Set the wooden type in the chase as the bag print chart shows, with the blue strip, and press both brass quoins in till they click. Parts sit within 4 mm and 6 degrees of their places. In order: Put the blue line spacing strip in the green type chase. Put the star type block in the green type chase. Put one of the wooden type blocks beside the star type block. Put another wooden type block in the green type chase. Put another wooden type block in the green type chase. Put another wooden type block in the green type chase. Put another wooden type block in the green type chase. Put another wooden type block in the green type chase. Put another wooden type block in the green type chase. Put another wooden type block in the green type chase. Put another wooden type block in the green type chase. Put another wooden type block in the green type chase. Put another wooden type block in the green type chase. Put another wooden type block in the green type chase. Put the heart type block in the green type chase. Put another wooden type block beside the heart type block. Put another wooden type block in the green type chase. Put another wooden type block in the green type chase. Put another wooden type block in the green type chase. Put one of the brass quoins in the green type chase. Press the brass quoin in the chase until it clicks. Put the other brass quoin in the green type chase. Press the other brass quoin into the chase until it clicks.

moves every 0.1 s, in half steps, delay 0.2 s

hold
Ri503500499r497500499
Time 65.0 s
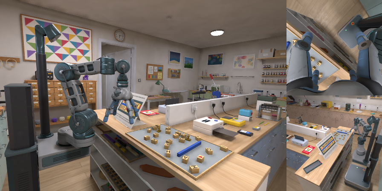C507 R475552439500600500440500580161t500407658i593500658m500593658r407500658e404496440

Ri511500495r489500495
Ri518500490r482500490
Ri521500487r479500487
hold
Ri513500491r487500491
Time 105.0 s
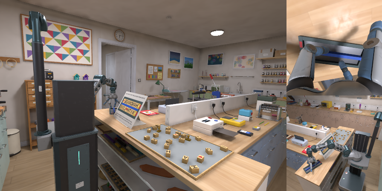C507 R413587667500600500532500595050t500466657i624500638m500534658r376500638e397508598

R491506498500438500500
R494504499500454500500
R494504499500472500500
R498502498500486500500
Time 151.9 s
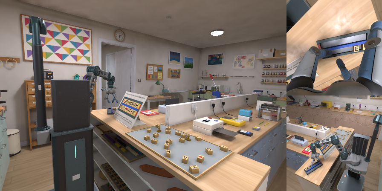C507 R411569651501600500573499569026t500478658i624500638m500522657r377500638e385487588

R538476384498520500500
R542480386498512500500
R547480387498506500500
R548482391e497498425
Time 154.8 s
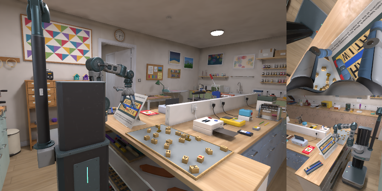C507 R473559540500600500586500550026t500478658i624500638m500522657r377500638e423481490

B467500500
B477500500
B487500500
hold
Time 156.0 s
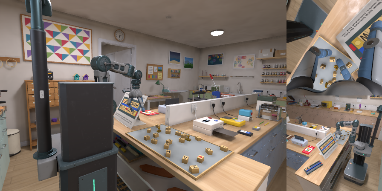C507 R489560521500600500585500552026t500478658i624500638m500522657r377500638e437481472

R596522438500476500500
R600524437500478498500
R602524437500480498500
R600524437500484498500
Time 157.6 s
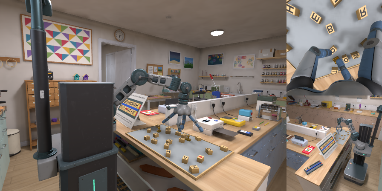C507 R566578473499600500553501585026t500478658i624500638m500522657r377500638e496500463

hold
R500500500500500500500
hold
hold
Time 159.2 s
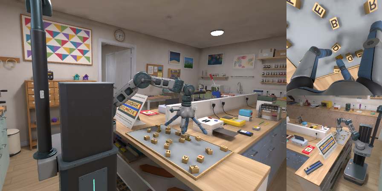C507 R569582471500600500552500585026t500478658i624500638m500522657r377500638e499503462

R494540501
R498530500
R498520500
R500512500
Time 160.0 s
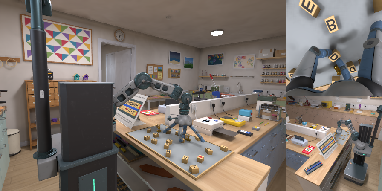C507 R567594472500600500552500585026t500478658i624500638m500522657r377500638e500504463

Rt500505500m500495500
Rt500502499m500498499
Rt500502498i498500502m500496498r502500502
Ri496500503r503500503
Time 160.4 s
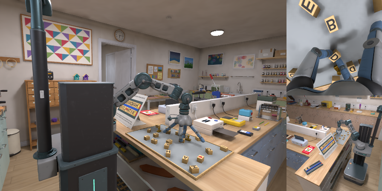C507 R567594472500600500552500585021t500481658i624500638m500521658r377500638e500504463

Rt500504499i496500504m500495498r504500504
Ri496500503r505500504
Ri494500505r507500505
Ri496500503r505500504
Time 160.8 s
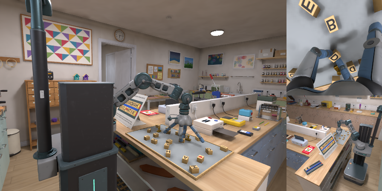C507 R567594472500600500552500585021t500481657i621500641m500520657r379500641e500504463

R500494500i495500504r504500503
R500480500
R498460500
R496440501
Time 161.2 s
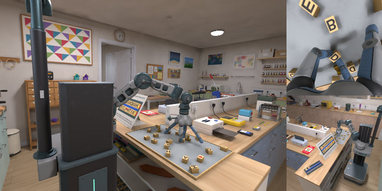C507 R567594472500600500552500585020t500481658i616500645m500521658r385500645e500504463

R485436507
R469448516
R445462531
R420470547500502500500
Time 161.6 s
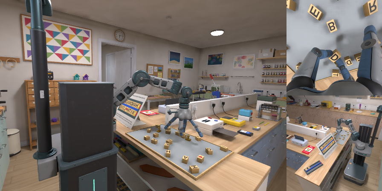C507 R566583473500600500552500585020t500481658i614500647m500521658r386500646e496500463

R403472554
R397472557500502502500e416454510
R395472558500502502500
R395474558
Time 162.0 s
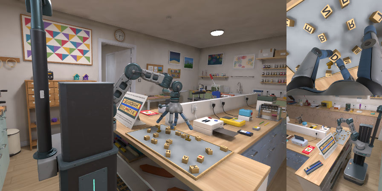C507 R551576481501600500553499585020t500481658i614500647m500521658r386500646e482490466

R394474560500502502500
R396474561
R398474561
R396476561
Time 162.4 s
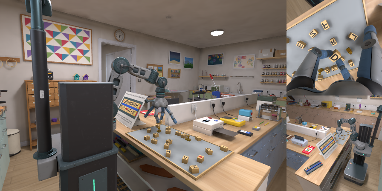C507 R529570494501600500554499584020t500481658i614500647m500521658r386500646e464482468

R396478563498502502500e436496496
R399478565
R401480567500502502500
R402482570
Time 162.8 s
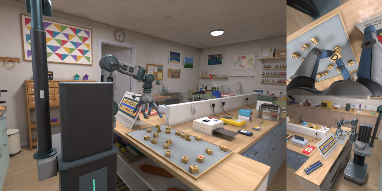C507 R507565507502600500555499584020t500481658i614500647m500521658r386500646e448480469

R411484565
R429488555
R449492543
R467494529500502502500
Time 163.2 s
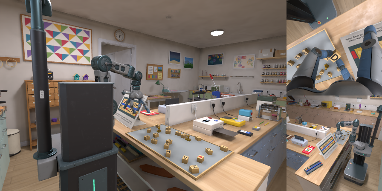C507 R487562521502600500556499583020t500481658i614500647m500521658r386500646e438481469

R481496516
R493498505500500502500
R498500502
hold
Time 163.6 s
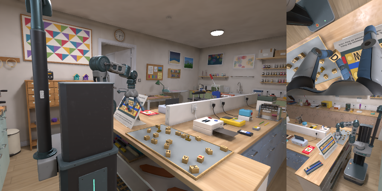C507 R479560527501600500557499582020t500481658i614500647m500521658r386500646e435481471

hold
hold
B505500500
B515500500
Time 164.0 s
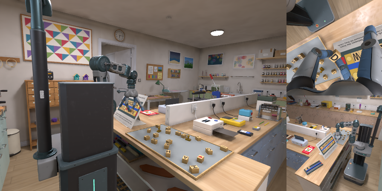C507 R479560527500600500556500583020t500481658i614500647m500521658r386500646e435481471

B526500500
B536500501
B545500501
B552500501
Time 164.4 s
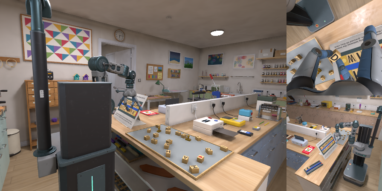C507 R474560534500600500556500583020t500481658i614500647m500521658r386500646e432481476

B558500502
B563500502
B565500502
B566500502
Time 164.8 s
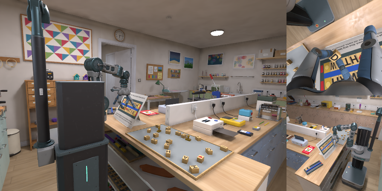C507 R459560553500600500556500583020t500481658i614500647m500521658r386500646e418481494

B565500502
B561500501
B556500501
B550500501
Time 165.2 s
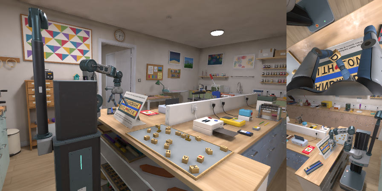C507 R441560577500600500556500583020t500481658i614500647m500521658r386500646e400481517

B542500501
B533500501
B523500501
B512500500
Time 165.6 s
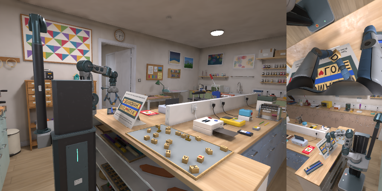C507 R428560594500600500556500583020t500481658i614500647m500521658r386500646e387481535

hold
hold
hold
hold
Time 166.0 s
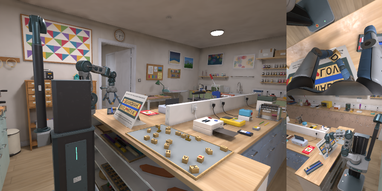C507 R425560597500600500555500583020t500481658i614500647m500521658r386500646e383481540

hold
hold
R494502511
R487504527500502500500
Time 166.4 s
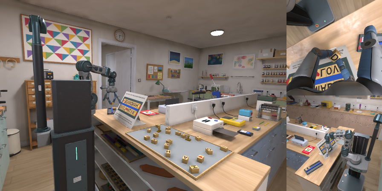C507 R425560597500600500555500583020t500481658i614500647m500521658r386500646e383481540

R476508552500506500500
R464510574500508500500
R455514593500508500500
R451516602500508500500
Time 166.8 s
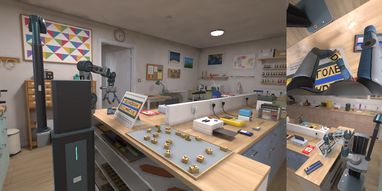C507 R422562605500600500558500582020t500481658i614500647m500521658r386500646e383481544

R450518606502506500500
R452518607
R458520606502496500500
R468526604502488500500
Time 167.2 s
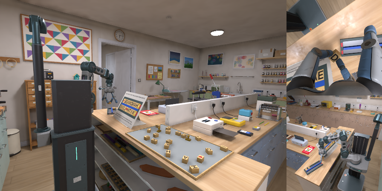C507 R412565626500600500562500579020t500481658i614500647m500521658r386500646e384481560

R485532599502470502500
R504538591502454502500
R520542582502442500500
R529544574502438500500
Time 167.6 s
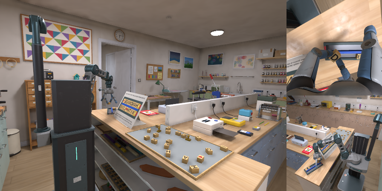C507 R406571648500600499550501587020t500481658i614500647m500521658r386500646e384485580

R533542565502436500500
R536540558502438500500
R531534551502444500500
R525528542502454500500
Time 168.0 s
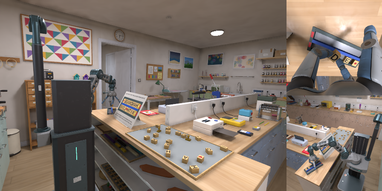C507 R412580663500600499508501600020t500481658i614500647m500521658r386500646e390495595

R520518527502470500500
R513510514502482500500
R505504507
R501502504502496500500
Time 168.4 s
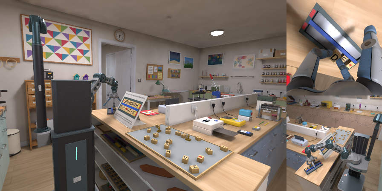C507 R417585670500600499479501598020t500481658i614500647m500521658r386500646e394504604

R500500500
hold
hold
hold
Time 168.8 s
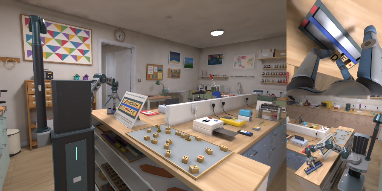C507 R417586671500600500476500597020t500481658i614500647m500521658r386500646e394505604

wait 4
R498498502
hold
R500500500
hold
hold
